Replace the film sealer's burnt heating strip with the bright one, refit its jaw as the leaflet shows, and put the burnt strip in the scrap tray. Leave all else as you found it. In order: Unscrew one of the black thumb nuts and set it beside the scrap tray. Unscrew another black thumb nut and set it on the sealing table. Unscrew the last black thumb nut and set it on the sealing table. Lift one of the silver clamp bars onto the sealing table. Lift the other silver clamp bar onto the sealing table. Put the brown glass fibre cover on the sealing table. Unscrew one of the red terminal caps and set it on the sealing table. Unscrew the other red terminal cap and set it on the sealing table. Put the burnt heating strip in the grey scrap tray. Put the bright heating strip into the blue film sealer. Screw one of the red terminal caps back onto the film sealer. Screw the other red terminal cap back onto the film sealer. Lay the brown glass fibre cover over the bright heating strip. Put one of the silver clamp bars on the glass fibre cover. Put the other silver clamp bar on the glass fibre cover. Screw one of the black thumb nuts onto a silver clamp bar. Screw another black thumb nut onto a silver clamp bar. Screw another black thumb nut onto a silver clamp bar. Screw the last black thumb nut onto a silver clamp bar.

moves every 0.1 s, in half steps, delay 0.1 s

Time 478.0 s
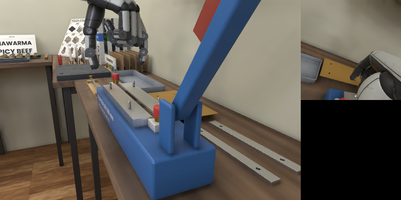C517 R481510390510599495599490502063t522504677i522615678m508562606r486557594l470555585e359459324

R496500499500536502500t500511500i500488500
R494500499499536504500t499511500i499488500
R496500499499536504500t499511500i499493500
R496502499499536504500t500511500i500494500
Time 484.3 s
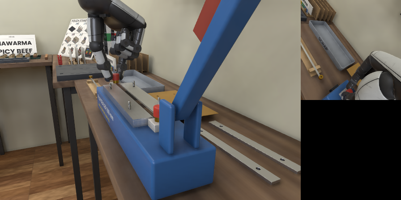C517 R477518388507600496561499579000t526552676i523582678m509564589r486561580l469560572e362458330

R503498492502436500500
R503498492500430502500
R505498493500432502500t491510496
R507498493500442502500
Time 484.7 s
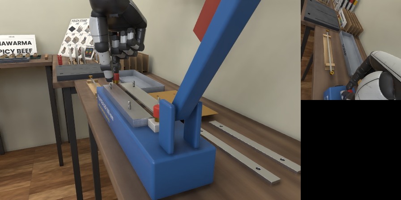C517 R476518387508600500517499599000t526553676i523580678m509564589r486561580l469560572e374458333

R507498495502456502500
hold
R507498495500494500500
hold
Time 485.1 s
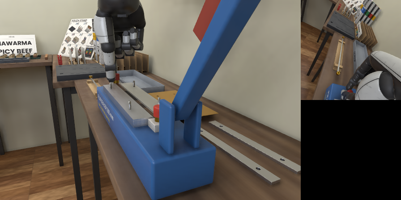C517 R477518386507600503492498600000t526553676i523580678m509564589r486561580l469560572e385459335

R507498497
R500500498500500500500
hold
R502498498
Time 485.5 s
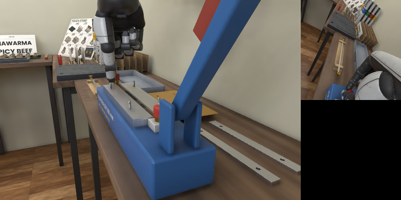C517 R476518386507600503491498600000t524552676i524578677m509564589r486561580l469560572e385459335

hold
Rt492510497i502488496
Rt497505498i501495498
Rt501500500i500501500
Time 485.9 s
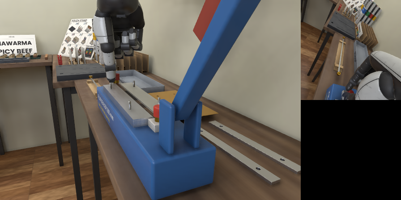C517 R476518386507600503491498600000t523552676i524578677m509564589r486561580l469560572e384459335

Rt500499500
Rt499499500i499501500
Rt498498500i499502500
Rt499497500i500503500
Rt498491500i499511500m500501504r500500504l500499502
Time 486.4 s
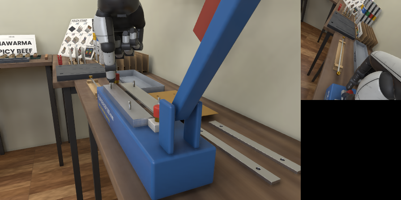C517 R477518386507600503491498600002t525549676i523581678m509564589r486561580l469560572e385459335

Rt496490500i498513500m500500507r500499506l501497507
Rt497494500i498508500m500495509r500495507l501498505
Rt499499500m500498509r500497507l501498507
R502500498i500499500m500502505r499501505l501499506
